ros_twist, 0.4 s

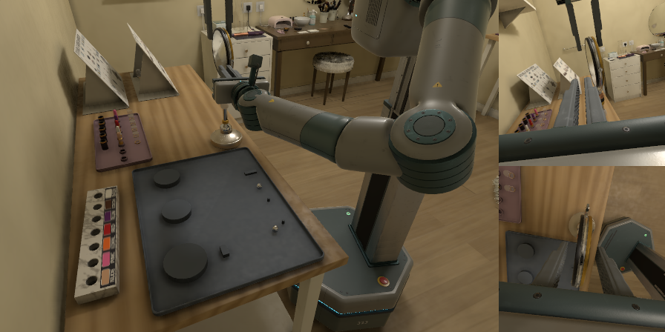R 540 -121 377, 1 0 -100, -96 -30 -1, 50. L 533 67 325, 21 -98 0, -97 -21 -6, 10. Base. Camera 561 920 614, -9 -81 -58, -99 11 0

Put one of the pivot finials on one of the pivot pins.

right_twist: {linear: {x: -0.007, y: 0.024, z: 0.016}, angular: {x: 0.00, y: 0.00, z: 0.00}}
right_gripper: {position: 0.050}
left_twist: {linear: {x: 0.000, y: 0.002, z: 0.000}, angular: {x: 0.00, y: 0.00, z: 0.00}}
left_gripper: {position: 0.010}
cmd_vel: {linear: {x: 0.000, y: 0.000}, angular: {z: 0.000}}
